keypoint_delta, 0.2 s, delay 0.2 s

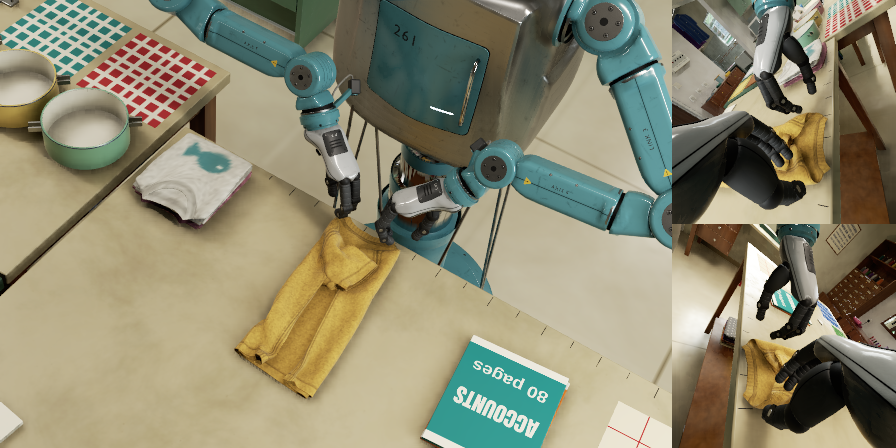R 129 1323 1150, 3 100 -7, 42 -8 -91, 31, tips 15 24 124, 21 70 125, 4 70 125. L 237 1323 1083, -9 100 -1, 99 9 11, 31, tips 15 -24 124, 21 -70 126, 4 -70 126. Base. Camera 2166, 7 77 64, 100 -9 0

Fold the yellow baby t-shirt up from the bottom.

R501502501501501498501500498t500500500i500501500m500500500 L499502504506500502497499499t500500500i500500500m500500500
